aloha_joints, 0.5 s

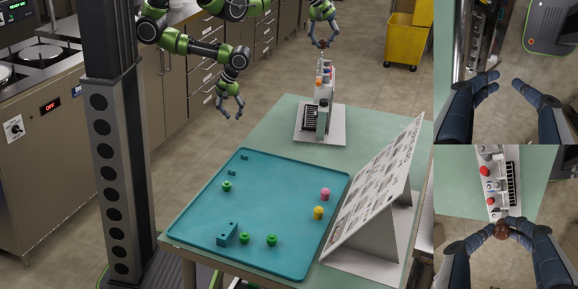R joints -55 53 47 -36 -75 -124, 550 323 1188, 7 -1 -100, -100 -1 -7, 14, tips 0 -24 144, 12 6 145, -12 7 145. L joints 2 -27 109 0 -110 1, 249 228 910, 19 1 -98, -98 -4 -19, 20, tips 0 19 145, 12 -18 147, -12 -18 147. Torso joints 841. Base. Camera 594 -1400 1772, -21 83 -51, 97 24 0
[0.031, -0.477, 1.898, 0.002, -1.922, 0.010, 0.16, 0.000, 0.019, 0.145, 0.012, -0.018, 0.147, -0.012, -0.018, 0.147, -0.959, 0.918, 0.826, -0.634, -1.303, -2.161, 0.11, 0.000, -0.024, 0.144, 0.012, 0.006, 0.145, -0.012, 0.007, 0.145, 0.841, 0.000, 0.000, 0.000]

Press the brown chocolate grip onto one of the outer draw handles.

[0.031, -0.478, 1.898, 0.002, -1.922, 0.011, 0.17, 0.000, 0.019, 0.145, 0.012, -0.018, 0.147, -0.012, -0.018, 0.147, -0.960, 0.918, 0.828, -0.635, -1.303, -2.161, 0.20, 0.000, -0.031, 0.144, 0.012, 0.013, 0.145, -0.012, 0.014, 0.146, 0.841, 0.000, 0.000, 0.000]
